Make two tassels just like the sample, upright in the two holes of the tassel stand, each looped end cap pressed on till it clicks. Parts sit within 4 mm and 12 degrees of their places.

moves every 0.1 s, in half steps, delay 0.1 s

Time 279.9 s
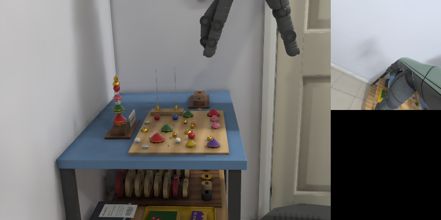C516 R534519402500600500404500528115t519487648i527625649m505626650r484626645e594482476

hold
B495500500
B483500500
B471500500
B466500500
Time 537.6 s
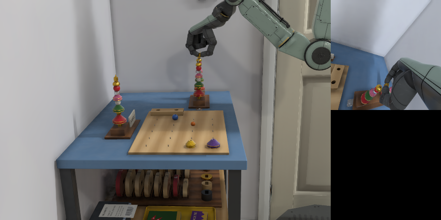C516 R529551587495600505425492566001t522541628i524568631m508553579r487551570e625545549

R495504497
R493504496
R493502494m500499502r500499501
R495502495
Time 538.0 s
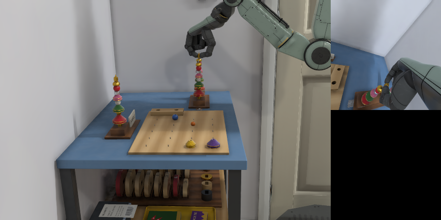C516 R528551586495600505425493566001t522541628i524568631m508553581r487550572e625545549

R497504497
hold
R500502500
R500504500
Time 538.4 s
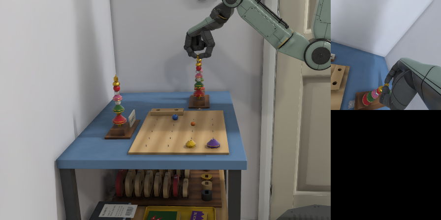C516 R527552586495600505425492566000t522541628i524568631m508552582r487549573e625545549

R500504500
R500504500
R500504500
R500504500
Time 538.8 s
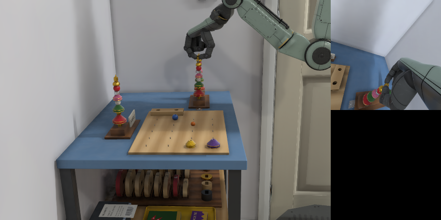C516 R527553586495600505425492566000t522541628i524568631m508552582r487549573e625545549

R500504500
R500506500
R500506500
R500506500
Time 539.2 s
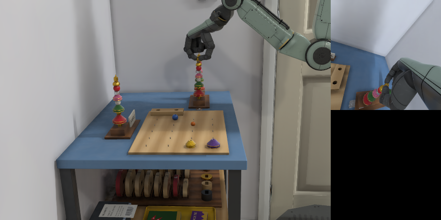C516 R527554586495600505425493566000t522541628i524568631m508552582r487549573e626545549

R500504500
R500504500
R502504500
R502504500
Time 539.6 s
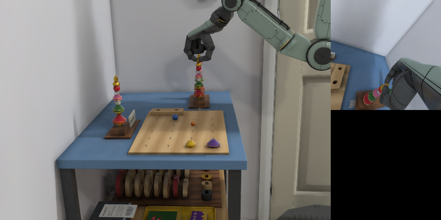C516 R527555586495600505425492566000t522541628i524568631m508552582r487549573e626545549

hold
R500504500
Rt501503500i501497499m500501500
R500504498m500501499r500501499
